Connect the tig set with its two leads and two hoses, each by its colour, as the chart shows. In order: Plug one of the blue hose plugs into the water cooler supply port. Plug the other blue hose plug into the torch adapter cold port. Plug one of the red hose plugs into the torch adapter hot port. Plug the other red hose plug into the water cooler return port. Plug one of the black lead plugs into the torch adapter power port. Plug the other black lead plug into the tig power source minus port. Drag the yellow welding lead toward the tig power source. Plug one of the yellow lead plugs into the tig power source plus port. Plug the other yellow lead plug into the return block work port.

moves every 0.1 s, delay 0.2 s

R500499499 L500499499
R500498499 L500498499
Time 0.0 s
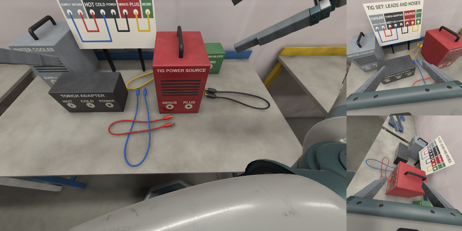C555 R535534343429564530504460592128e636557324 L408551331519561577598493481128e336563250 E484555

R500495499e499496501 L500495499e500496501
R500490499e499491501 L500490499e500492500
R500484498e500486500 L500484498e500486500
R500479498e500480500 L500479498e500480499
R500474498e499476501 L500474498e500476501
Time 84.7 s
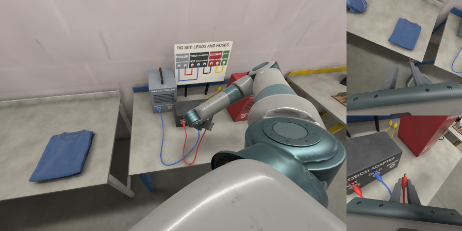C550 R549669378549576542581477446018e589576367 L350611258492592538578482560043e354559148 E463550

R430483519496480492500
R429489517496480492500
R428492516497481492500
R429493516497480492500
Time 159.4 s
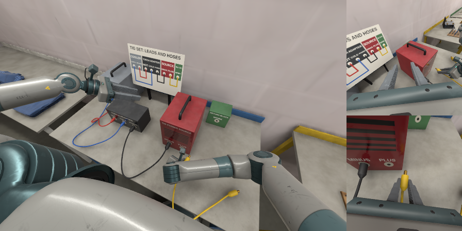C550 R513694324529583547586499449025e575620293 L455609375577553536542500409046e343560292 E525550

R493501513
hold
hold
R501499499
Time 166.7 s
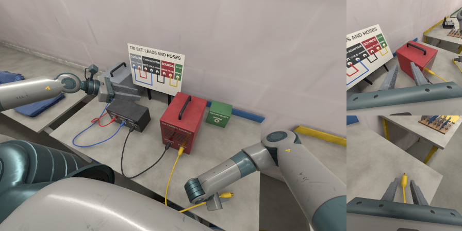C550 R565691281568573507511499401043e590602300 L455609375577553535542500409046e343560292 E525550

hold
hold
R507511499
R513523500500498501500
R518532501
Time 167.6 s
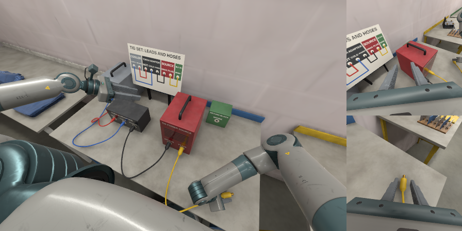C550 R571701281568573508512500401043e593606296 L455608375577553535542500409046e343560292 E525550

R501508499
hold
R501500499500500500460
R501500499500500500460
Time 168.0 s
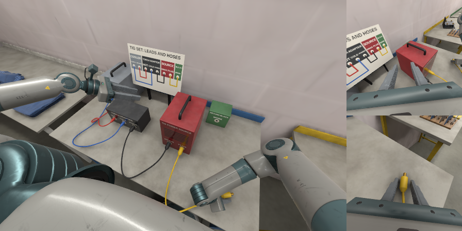C550 R572706281568573509513500401043e592608295 L455608375577553535542500409046e343560292 E525550

R501500499500500500460
R500500498500500500490
R500500498500500500490
R500500499500500500490
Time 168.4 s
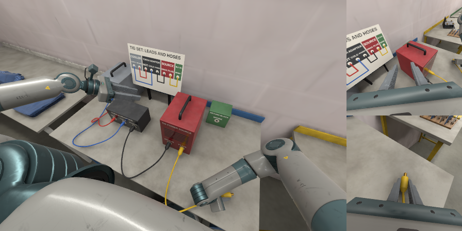C550 R572706282568573509513500401025e592608295 L455608375577553535542500409046e343560292 E525550

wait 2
R501482499500499501500
R501465503500497501500e506475512
R502459520500491500500
R502466541500484499500
R501479559500480499500
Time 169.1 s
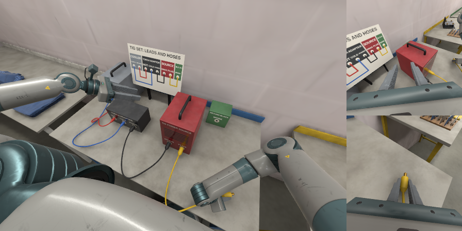C550 R572700282567574511515500401025e594602298 L455608375577553535542500409046e343560292 E525550

R501488570500478499500e499466516
R501495575500477500500e511478505
R501498576500477500500e522491494
R501499576501477501500e528500487
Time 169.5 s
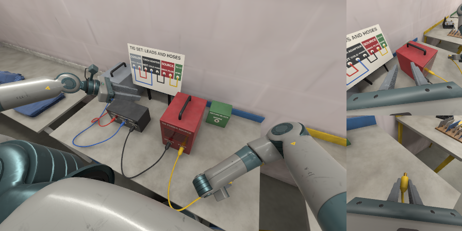C550 R572693301564573524536499407025e594591303 L455609375577553536542500409046e343560292 E525550

R502499576502477500500e529506483
R502498576502477500500e528508482
R501498576501477500500e526510481
R500498576501477500500e521506485
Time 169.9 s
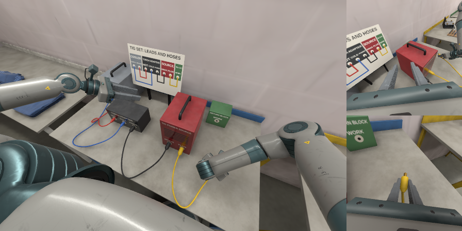C550 R572693327556573539558499419025e602592299 L455609375577553535542500409046e343560292 E525550

R501498576501478501500e516506487
R501499575502478501500e509500494
R502500574502478501500
R504500574502479500500
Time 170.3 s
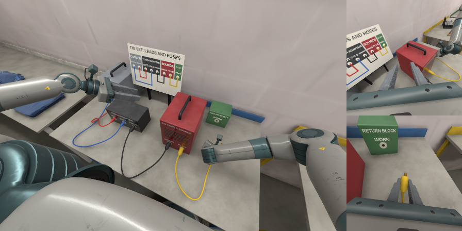C550 R572693352544573552577499436025e608594295 L455609375577553536542500409046e343560292 E525550

R505501572501480500500
R507502565501483501500
R509503554501487501500
R507502535501492501500e494506501
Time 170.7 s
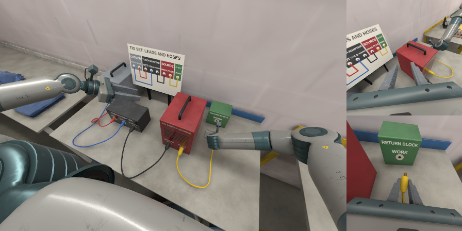C550 R574694377532572561589499455025e605591298 L455609375577553536542500409046e343560292 E525550

R505500518e498509497
Re500508497
hold
hold
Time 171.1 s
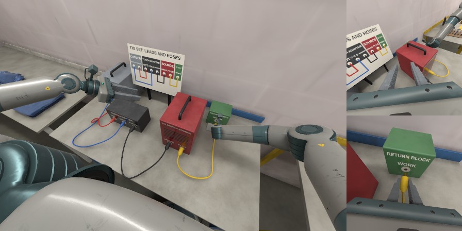C550 R576695388525572564593500463025e604592297 L455609375577553535542500409046e343560292 E525550

hold
R502499502
R503499506
R505499510
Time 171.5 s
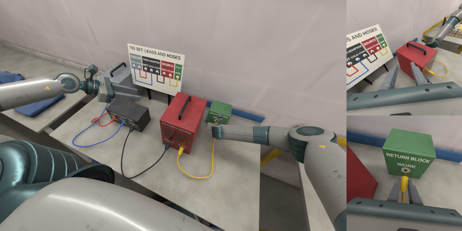C550 R576695389525572564593500463025e605592297 L455609375577553535542500409046e343560292 E525550

R506498513
R508499517
R509498520500500500500
R510499521
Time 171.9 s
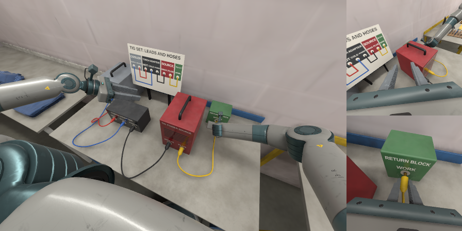C550 R577695393525572564593500463025e603592298 L455609375577553536542500409046e343560292 E525550

R510499520
R509499518
R507499513
R505499506
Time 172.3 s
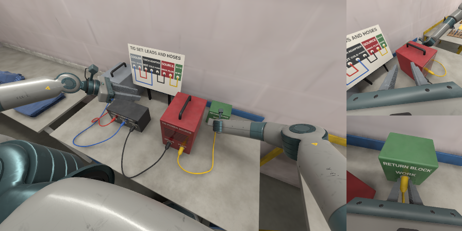C550 R579695398525574563593500463025e600592302 L455608376577553536542500409046e344560294 E525550

R502499499
R501500497
hold
R500499497
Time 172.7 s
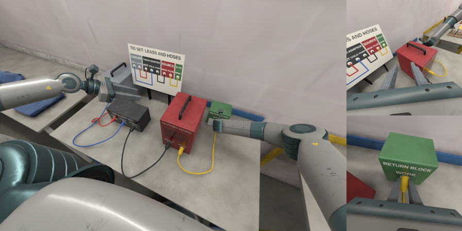C550 R579695396525573563593500463025e601592299 L455609376577553535542500409046e343560293 E525550

hold
hold
hold
R500499498500500500516
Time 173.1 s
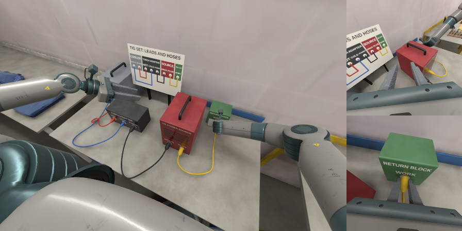C550 R579695396525572564593500463025e601592299 L455609375577553535542500409046e343560292 E525550

hold
hold
R501499498
R500497498
R498484492
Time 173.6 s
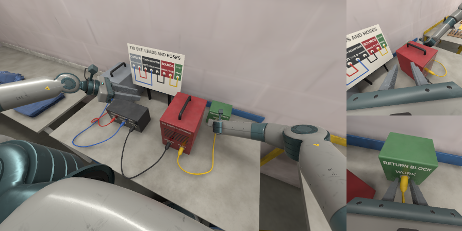C550 R579695396525573564593500463041e601592299 L455608375577553536542500409046e343560292 E525550

R497469485
R503457475501500500500
R512454467
R524457459502500499500
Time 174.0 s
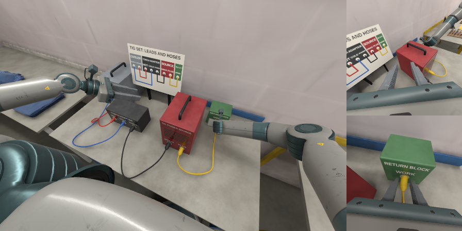C550 R578689393525572564593500463041e607587298 L455609375577553535542500409046e343560291 E525550

R533461455502501499500e548470474
R539464452503501499500e549471469
R542465452503501499500e548472465
R542465451503501499500e547476460
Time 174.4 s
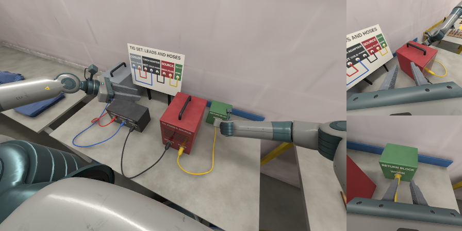C550 R585676380526571566593500463041e623577290 L455609375577553535542500409046e343560292 E525550

R542466451503501499500e545478456
R542465451503501499500e543477453
R542466451503501499500e541476450
R542465451503501498500e539478446
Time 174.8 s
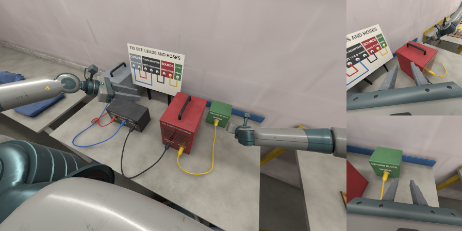C550 R599665365528568568592500462041e638569276 L455609375577553535542500409046e343560292 E525550

R542466451503501498500e538489436
R541466451503501499500e535491431
R542466451503501499500
R542465451503501499500
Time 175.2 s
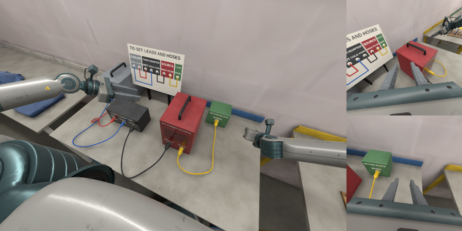C550 R612653349529565570592500461041e651564256 L455609375577553535542500409046e343560292 E525550

R542465452503501499500e522486424
R541466452503501499500e518490418
R541466452503501498500
R541465451504501498500
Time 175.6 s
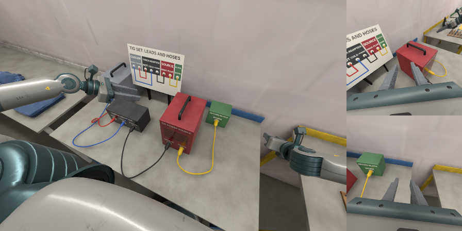C550 R626642334531563571592500460041e659559230 L455609375577553535542500409046e342560292 E525550

R541465451
R541466451503501499500
R541466452503501499500
R541466452504501498500
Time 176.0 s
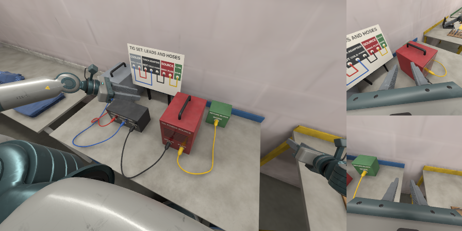C550 R639631318533560573591500459041e661555201 L455608375577553535542500409046e342560293 E525550

R541465452504501498500
R541465452
R540466453503501499500
R537468457503501499500
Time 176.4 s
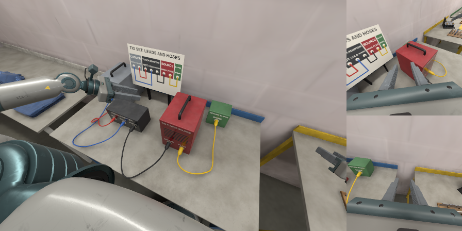C550 R653620302534556575591500458041e653556171 L455608376577553535542500409046e343560293 E525550

R531473463503501499500e470510448
R520482475e480506467
R510490487
hold
